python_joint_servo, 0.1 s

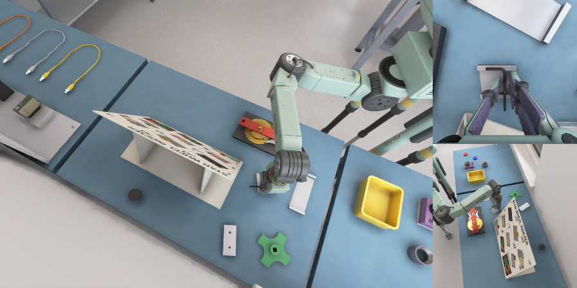R joints 9 100 -80 94 -79 99 -92, 633 334 22, 0 0 -100, 1 100 0, 17. Torso joints 566. Base. Camera 823 507 776, -1 -40 -92, -100 -2 2
arm.servo_j([0.149, 1.753, -1.401, 1.640, -1.377, 1.726, -1.614])
arm.gripper.move(0.017)
torso.move(0.566)
base.move(0.000, 0.000, 0.000)

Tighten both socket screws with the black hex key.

arm.servo_j([0.149, 1.754, -1.400, 1.639, -1.376, 1.727, -1.614])
arm.gripper.move(0.000)
